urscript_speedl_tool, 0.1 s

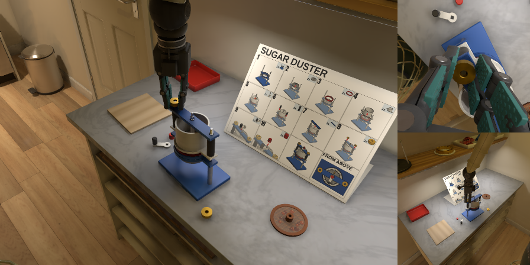R -61 463 674, 0 100 1, 99 0 -13, 24. Base. Camera 680, 0 65 76, 100 0 0

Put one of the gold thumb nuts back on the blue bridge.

speedl(in_tool([0.000, 0.000, 0.000, -0.02, 0.01, 2.15]), a=5)
rq_move(222)
set_base([0.000, 0.000, 0.00])
